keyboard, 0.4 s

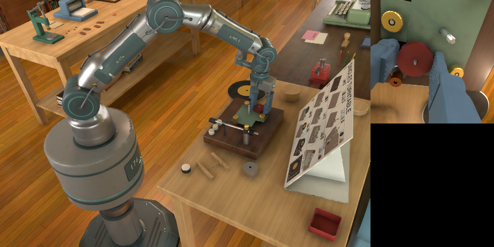R 195 806 1057, -9 99 7, -79 -11 61, 44. Base. Camera 876, -7 63 77, 99 10 0

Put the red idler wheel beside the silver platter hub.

> x6
